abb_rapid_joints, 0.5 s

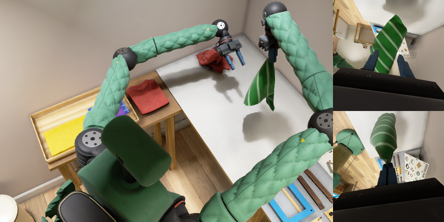R joints 121 19 -106 78 114 -106 -15, 839 -47 528, -9 -25 -97, 94 -35 0, 2. L joints 80 38 -77 71 -39 82 -81, 908 141 303, -31 -83 -47, 94 -35 0, 50. Torso joints 702. Base. Camera -187 -426 1620, 41 40 -82, 67 -74 -4
T_ROB_R: MoveAbsJ [120.5,19.3,-106.0,77.8,114.4,-105.6,-15.2], vmax, fine, tool0;
T_ROB_R: g_MoveTo 1.9;
T_ROB_L: MoveAbsJ [80.0,37.5,-76.7,70.7,-39.1,81.8,-81.1], vmax, fine, tool0;
T_ROB_L: g_MoveTo 49.8;
Set_torso [702.4];
Set_base [0.0,0.0,0.0];

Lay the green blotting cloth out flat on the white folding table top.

T_ROB_R: MoveAbsJ [120.4,20.1,-105.0,80.2,110.7,-104.6,-28.4], vmax, fine, tool0;
T_ROB_R: g_MoveTo 0.0;
T_ROB_L: MoveAbsJ [79.5,37.1,-76.5,70.6,-38.9,82.1,-82.0], vmax, fine, tool0;
